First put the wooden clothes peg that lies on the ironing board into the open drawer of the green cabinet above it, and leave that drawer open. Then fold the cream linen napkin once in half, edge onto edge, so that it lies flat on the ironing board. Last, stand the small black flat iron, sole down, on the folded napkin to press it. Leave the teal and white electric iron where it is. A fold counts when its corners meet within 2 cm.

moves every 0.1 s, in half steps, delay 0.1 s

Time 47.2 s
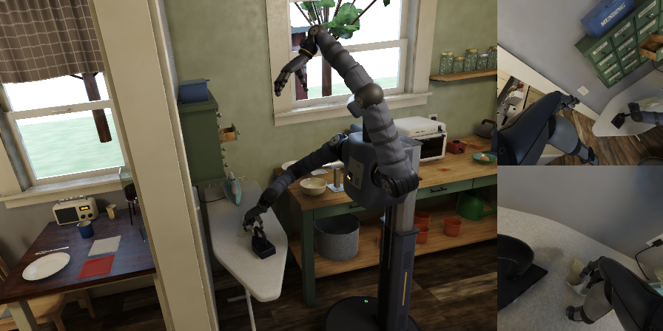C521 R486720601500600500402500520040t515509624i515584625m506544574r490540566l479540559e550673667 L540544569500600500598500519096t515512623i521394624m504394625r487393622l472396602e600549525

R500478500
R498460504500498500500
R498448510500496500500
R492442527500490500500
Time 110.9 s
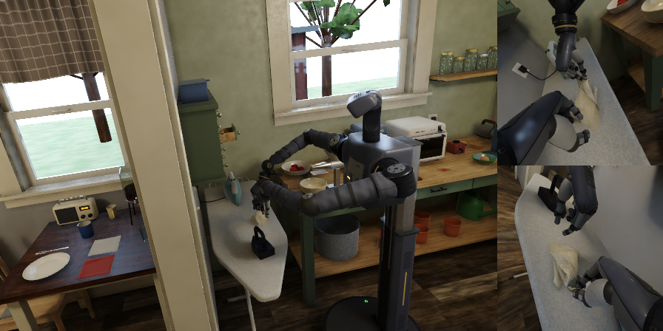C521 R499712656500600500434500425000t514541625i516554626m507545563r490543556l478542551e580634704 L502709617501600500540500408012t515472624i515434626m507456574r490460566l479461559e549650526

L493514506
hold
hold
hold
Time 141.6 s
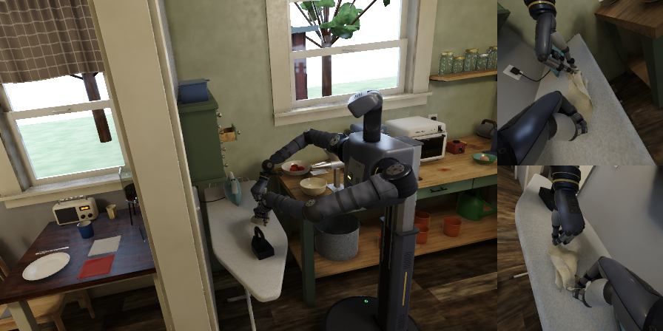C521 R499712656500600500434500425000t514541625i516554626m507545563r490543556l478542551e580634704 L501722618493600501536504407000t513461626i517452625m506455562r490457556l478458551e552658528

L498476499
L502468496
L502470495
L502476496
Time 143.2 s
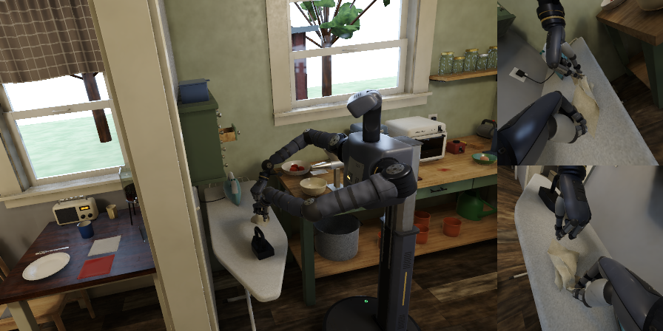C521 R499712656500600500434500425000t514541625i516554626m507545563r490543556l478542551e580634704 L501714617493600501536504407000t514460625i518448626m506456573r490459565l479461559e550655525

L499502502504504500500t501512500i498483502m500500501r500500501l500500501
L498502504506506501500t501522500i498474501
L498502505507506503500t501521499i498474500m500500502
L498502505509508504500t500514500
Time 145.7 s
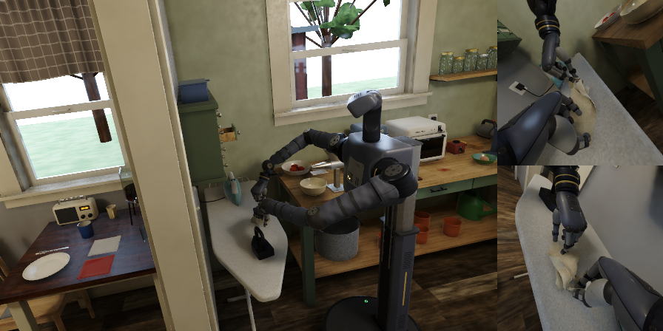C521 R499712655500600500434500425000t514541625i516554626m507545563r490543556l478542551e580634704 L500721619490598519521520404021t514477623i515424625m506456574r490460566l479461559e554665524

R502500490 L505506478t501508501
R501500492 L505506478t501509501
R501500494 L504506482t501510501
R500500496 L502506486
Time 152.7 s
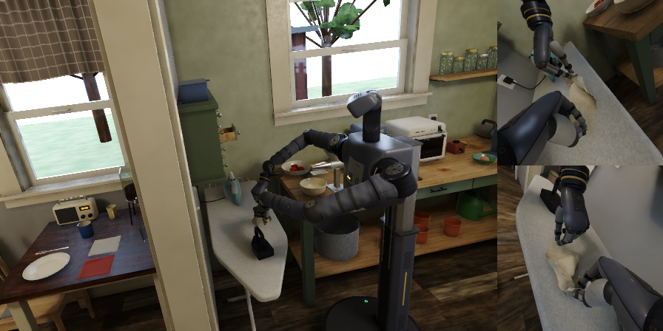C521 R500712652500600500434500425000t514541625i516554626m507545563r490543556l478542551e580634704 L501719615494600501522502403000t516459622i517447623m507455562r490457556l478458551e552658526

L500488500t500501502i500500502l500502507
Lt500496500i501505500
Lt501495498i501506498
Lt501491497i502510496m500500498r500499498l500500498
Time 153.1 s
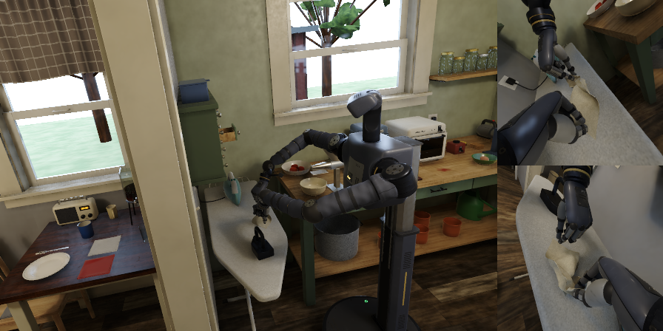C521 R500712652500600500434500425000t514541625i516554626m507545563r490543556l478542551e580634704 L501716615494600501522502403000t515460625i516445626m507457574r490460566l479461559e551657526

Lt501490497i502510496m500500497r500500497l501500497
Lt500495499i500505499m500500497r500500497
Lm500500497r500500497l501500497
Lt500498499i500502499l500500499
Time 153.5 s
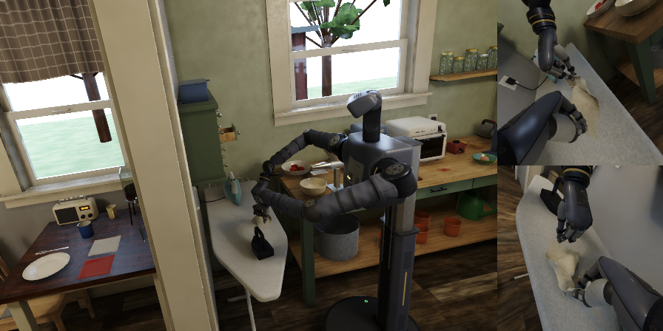C521 R500712652500600500434500425000t514541625i516554626m507545563r490543556l478542551e580634704 L501716615494600501522502403000t515458624i517447626m507457572r490460563l479461557e551657526

L499500502499500502500t500509500i499492500m500500501r500500501l500500501
L500502504t500522500i499479500m500500503
L499502506498500504500t500526500i499475500m500500504
L499504506i499481500r500500502l500500502
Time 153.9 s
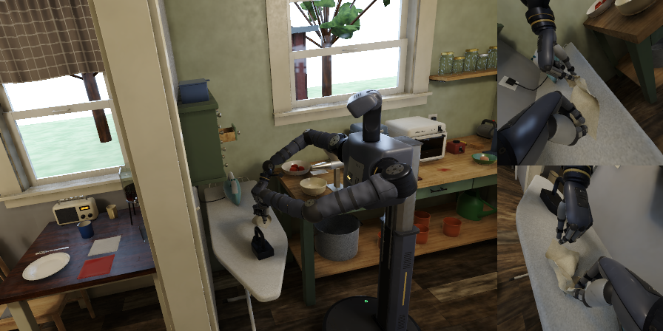C521 R500712652500600500434500425000t514541625i516554626m507545563r490543556l478542551e580634704 L501716615493600501522502403003t515466624i516440626m507457572r490460563l479461557e551657526

L499504506497500503500t500509500r500500502
L499504506496498505500i500498500l500500502
L499502506r500500501
L499502506498500504500
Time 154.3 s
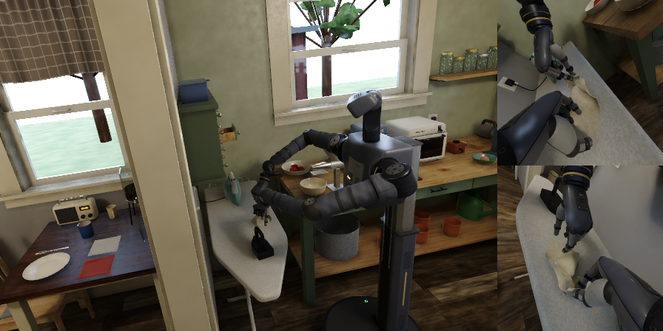C521 R500712652500600500434500425000t514541625i516554626m507545563r490543556l478542551e580634704 L500717617491600498523500403031t515485624i515421626m507457574r490460565l479461559e551656528

L499502506498500504500
L499502506498500504500
L498502504498500504500
L499502502
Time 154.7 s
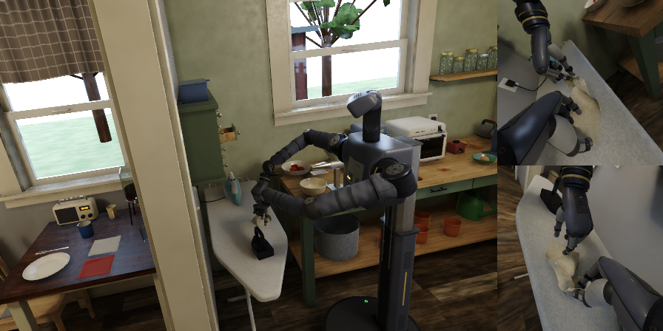C521 R500712652500600500434500425000t514541625i516554626m507545563r490543556l478542551e580634704 L500718618488599497523500403031t515485625i515422626m507457574r490460566l479461559e551656530

L499502502499500502500
L501504503
L502510501
L500514500
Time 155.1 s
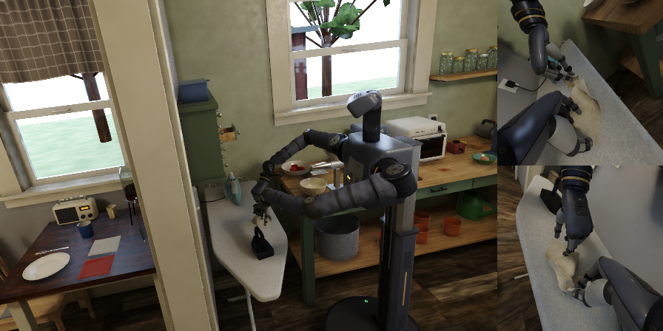C521 R500712652500600500434500425000t514541625i516554626m507545563r490543556l478542551e580634704 L500718619487599496523499403031t515485625i515422626m507457574r490460566l479461559e552656531

L500516500
L502516501
L500516500
L500512500
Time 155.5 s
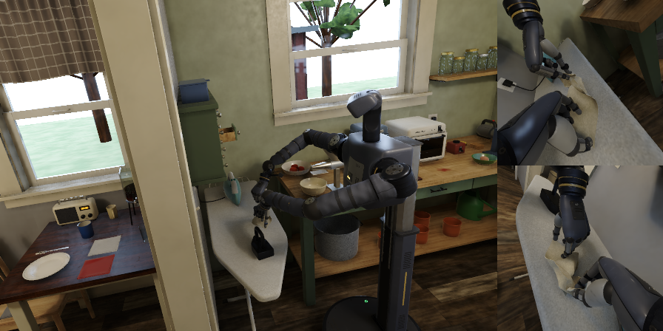C521 R500712652500600500434500425000t514541625i516554626m507545563r490543556l478542551e580634704 L500722619487599496523499403031t515485625i515422626m507457574r490460566l479461559e553658532

Li500499500
hold
L499510497t501500500
hold
Lt501499500i500498500
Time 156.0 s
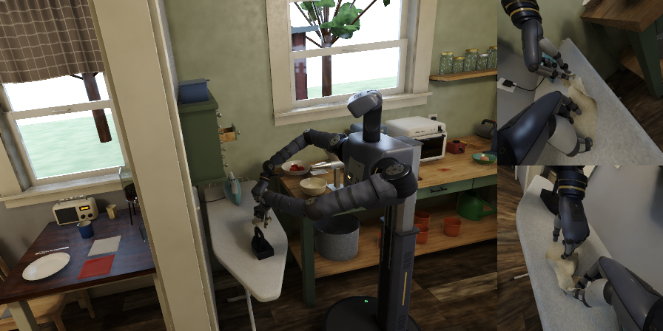C521 R500712652500600500434500425000t514541625i516554626m507545563r490543556l478542551e580634704 L500722619486599497523500403030t514485624i515423625m507457574r490460566l479461559e553658532

Lt501494500i500505500
Lt501490500
Lt501495500
Lt501495500i501506500
Lt501494500i501506500
hold
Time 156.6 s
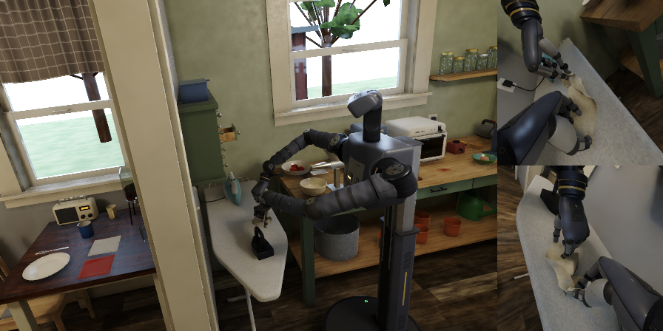C521 R500712652500600500434500425000t514541625i516554626m507545563r490543556l478542551e580634704 L500722619486599497523500403026t514482625i514425626m507457574r490460566l479461559e553658532

Li501506500
Lt501496499i501504499
Lt501491498i501509498m500500498r500500499l500500499
Lt502488497i502513497m500500497r500500497l501500497
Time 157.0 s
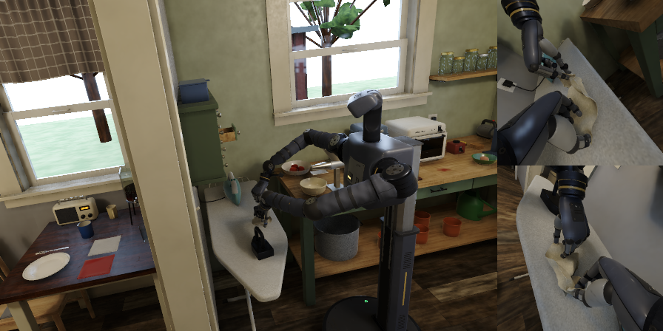C521 R500712652500600500434500425000t514541625i516554626m507545563r490543556l478542551e580634704 L500722619486599497523500403022t514479625i515427625m507457574r490460566l479461559e553658532

Li501511498m500500497
Lm500500497r500500497
L500508500m500500497r500500497l500500497
Lt501496500i500502500m500500497
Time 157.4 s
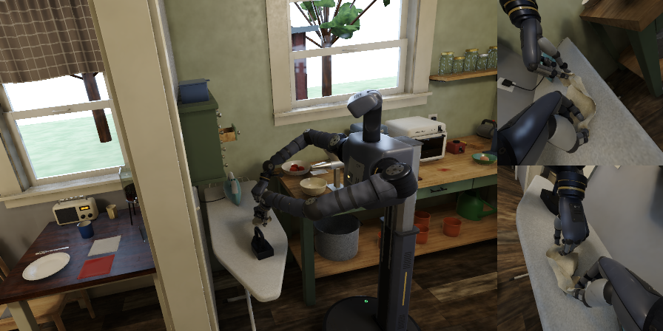C521 R500712652500600500434500425000t514541625i516554626m507545563r490543556l478542551e580634704 L500722619487599496523499403007t515469622i516438623m507457570r491460562l479461556e553658532

Li500502500m500500497r500500497
Lt500496500i500503500m500500497r500500497l500499498
Lt501495500m500500497l500499498
Li501503500m500500497r499499498
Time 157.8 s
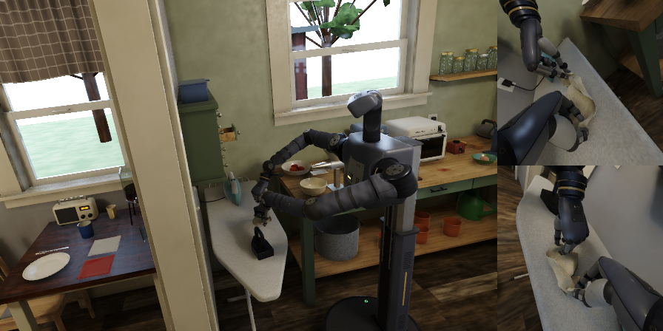C521 R500712652500600500434500425000t514541625i516554626m507545563r490543556l478542551e580634704 L500722619487599496523499403004t515468623i516441623m507457566r491460559l479460553e553658532

Lt501495499i501503500m500499498l500499498
Lt501494499i500503500
Lm500499499r500499499l500499499
Lt501495499i500502499l500499499
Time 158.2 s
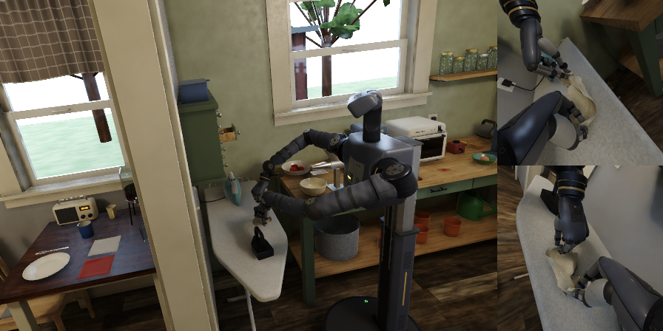C521 R500712652500600500434500425000t514541625i516554626m507545563r490543556l478542551e580634704 L500722619487599496523499403000t515464622i517444623m507456564r490459557l478459551e553658532

Li500502499r500499499
Li500503500r500498499
Lt501497500i500502500
hold
Lt500496500i500502500
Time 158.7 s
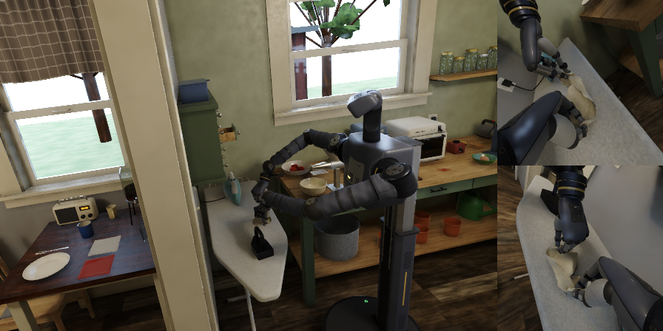C521 R500712652500600500434500425000t514541625i516554626m507545563r490543556l478542551e580634704 L500722619487599496523500403000t515462622i517446623m507456563r490457556l478458551e553658532

hold
Lt501496499i501503499
Lt501495499i501504499
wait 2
L499498497i500505499
L500488496t500494498
L499478497
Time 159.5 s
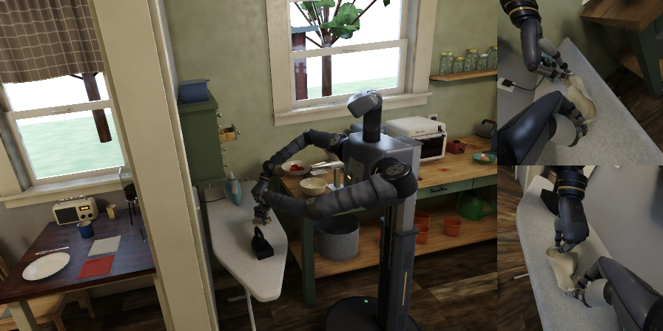C521 R500712652500600500434500425000t514541625i516554626m507545563r490543556l478542551e580634704 L500722619487599496523499403000t516461623i517446624m507456563r490457556l478458551e553658532

L502472496500498500500t501495499
L506470492501490498500t500498500i500501500r500500501l500500501
L508470486502482496500t500499500m499500502r500501502l501501502
L512472483502474496500t500498500m499500503r500501503l501501503e489482466
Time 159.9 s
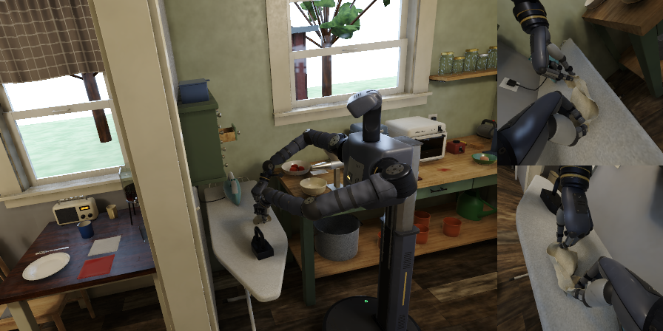C521 R500712652500600500434500425000t514541625i516554626m507545563r490543556l478542551e580634704 L501717618487599496526499403000t515461624i516446624m507456563r490457556l478458551e551656529

L515476482502470495500t500497499i500502499m500500503e489480466
L513480486504472495500t500496499i500503499
L509484489502480496500t501495499i501505499
L504490495501490498500t501496499i501504499m500500499r500500499l500500499
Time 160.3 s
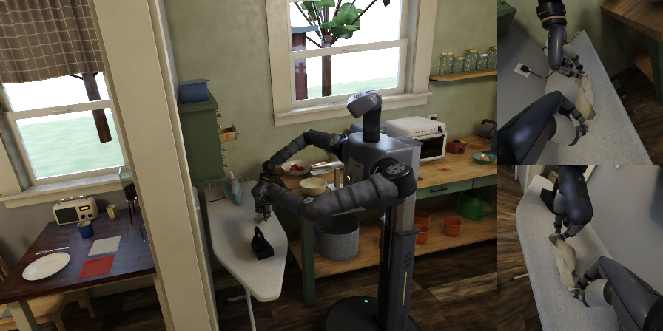C521 R500712652500600500434500425000t514541625i516554626m507545563r490543556l478542551e580635704 L503711615491600496545500410000t515461624i516445625m507456566r490458559l479459553e549653522

L501498498t500497499i500503499
Lm500500501r499500500l500500501
Lr500500501
hold
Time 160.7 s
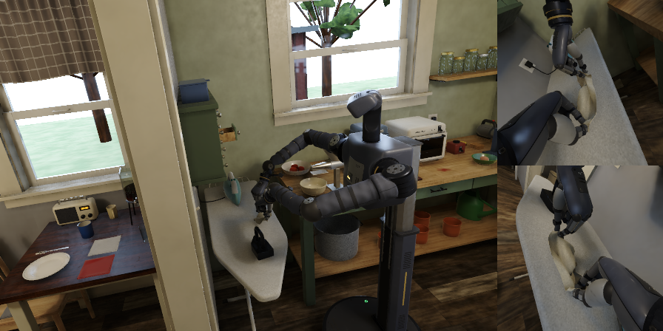C521 R500712652500600500434500425000t514541625i516554626m507545563r490543556l478542551e580635704 L504710614492600496549500413000t515461624i516446625m507456566r490458558l478459553e549652521

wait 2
Lm500500501r500501501
hold
R500494500 L501494498500496500500
R503476499500498500500 L503476497501490498500
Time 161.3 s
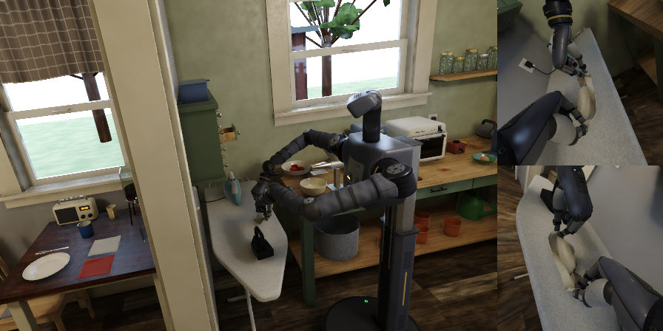C521 R500712652500600500434500425000t514541625i516554626m507545563r490543556l478542551e580635704 L504710614492600496549500413000t515461624i516446625m507456568r490459560l478459554e549652521

R503456499 L507458494501484498500
R503444499500496500500 L510448493501480498500
R504438500500496500500 L510442492501478498500
R504438500500496500500 L510440492502478496500
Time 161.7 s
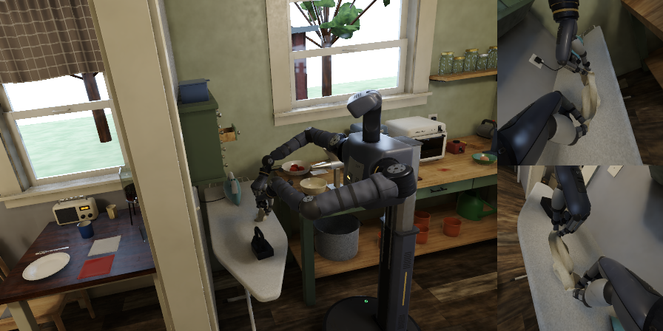C521 R500703652500600500436500424000t514541625i516554626m507545563r490543556l478542551e582632705 L505701613494600496559500419000t515461624i516446625m507456568r490459560l478459554e548649519

R503438499500496500500 L510440493502480496500t501496499i501504499e493466492
R503438499500494500500 L507438494502482496500i500503499
R503438499 L506438496501484498500
R504438500501496498500 L508440497501486498500e494458499
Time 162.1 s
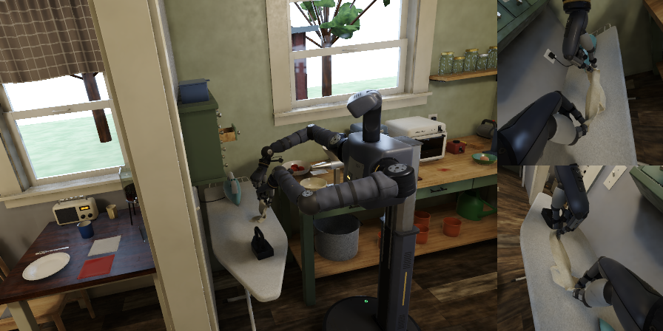C521 R501689652499600500438500421000t514541625i516554626m507545563r490543556l478542551e584628706 L507688611497600497571500429000t515461624i516446625m507456568r490459560l478459554e546642517

R505438498501494498500 L508440497503486499500e492440499
R503436499500494500500 L509440495503486497500e494446499
R503438499498494499500 L509438495502486496500e497452497
R504438500500494500500e498504499 L506438496502488496500e498440499
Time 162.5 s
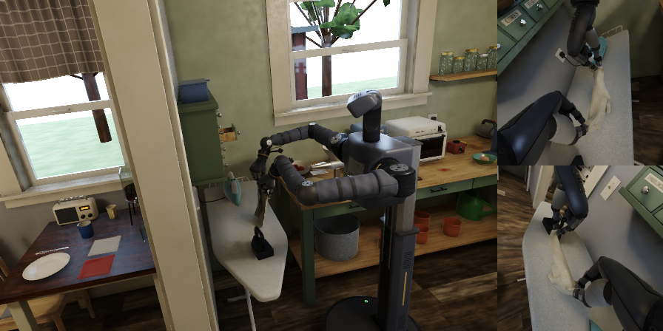C521 R502675652499600500441500419000t514541625i516554626m507545563r490543556l478542551e585626706 L509675611498600499578500437000t515461624i516446625m507456568r490459560l478459554e545632516

R505440498500494500500e496496498 L506442496501488498500e500444500
R503450499 L505452498501490498500e502458501
R503466499 L505466498501494498500e503466499
R501484498500498500500 Le502478501
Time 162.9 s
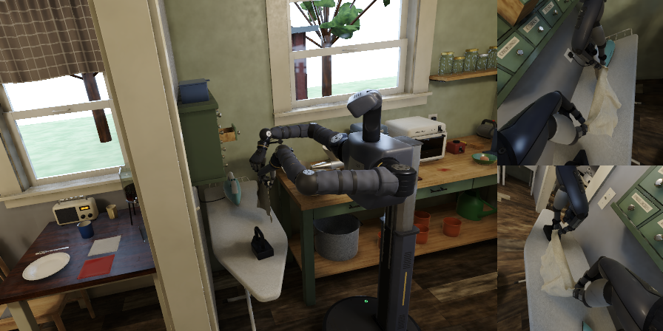C521 R502664652499600500444500417000t514541625i516554626m507545563r490543556l478542551e585626706 L510664610500600500583500444000t515461624i516446625m507456568r490459560l478459554e545621517

L500496500500498500500
R500500500 L500500500
hold
hold
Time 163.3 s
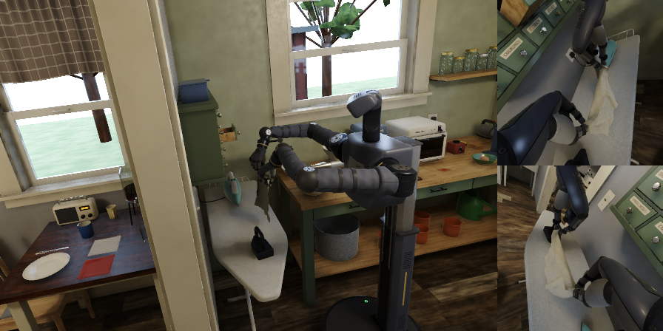C521 R502663652499600500444499417000t514541625i516554626m507545563r490543556l478542551e585626706 L510662610500600500583500445000t515461624i516446625m507456568r490459560l478459554e545618517

hold
hold
hold
hold
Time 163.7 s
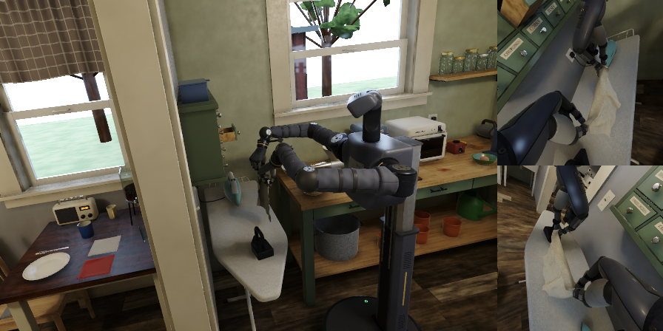C521 R503663652499600500444499417000t514541625i516554626m507545563r490543556l478542551e585626706 L511662610500600500583500445000t515461624i516446625m507456568r490459560l478459554e545618517

hold
hold
hold
hold
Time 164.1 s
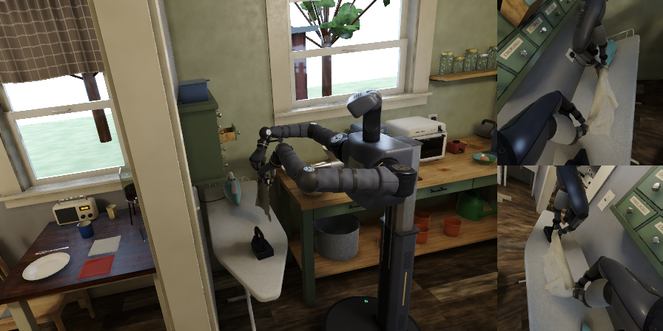C521 R503663652499600500444499417000t514541625i516554626m507545563r490543556l478542551e585626706 L511662610500600500583500445000t515461624i516446625m507456568r490459560l478459554e545618517

hold
hold
hold
hold
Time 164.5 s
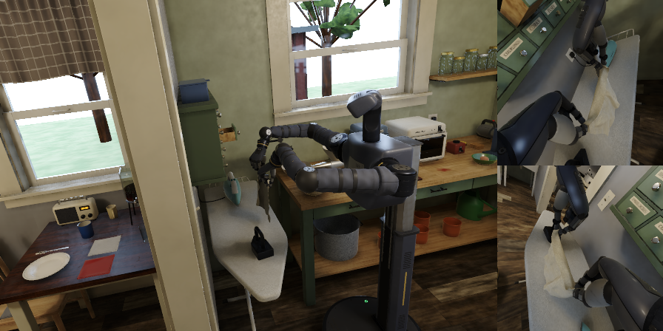C521 R503663652499600500444499417000t514541625i516554626m507545563r490543556l478542551e585626706 L511662610500600500583500445000t515461624i516446625m507456568r490459560l478459554e545618517

hold
hold
hold
hold
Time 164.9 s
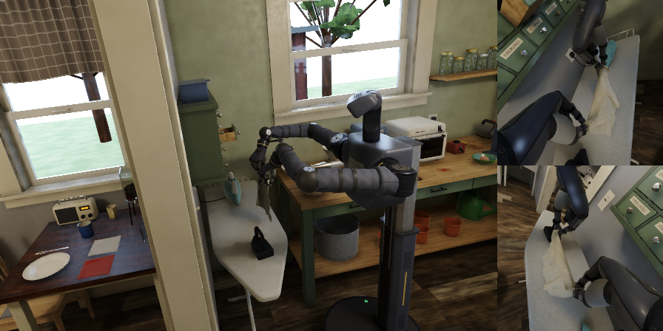C521 R503663652499600500444499417000t514541625i516554626m507545563r490543556l478542551e585626706 L511662610500600500583500445000t515461624i516446625m507456568r490459560l478459554e545618517

hold
hold
hold
hold
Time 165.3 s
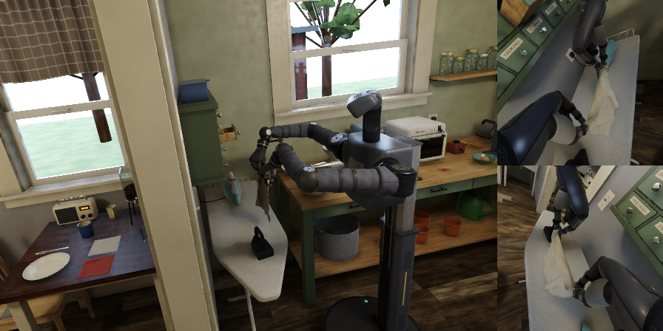C521 R503663652499600500444499417000t514541625i516554626m507545563r490543556l478542551e585626706 L511662610500600500583500445000t515461624i516446625m507456568r490459560l478459554e545618517

hold
hold
hold
hold
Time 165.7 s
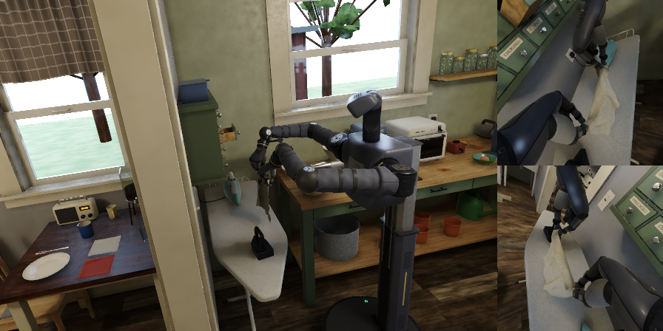C521 R503663652499600500444499417000t514541625i516554626m507545563r490543556l478542551e585626706 L511662610500600500583500445000t515461624i516446625m507456568r490459560l478459554e545618517

hold
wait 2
R508514501500502500500 L508514501
R516528503500504500500 L514530502
R514538504500506500500 L515540500
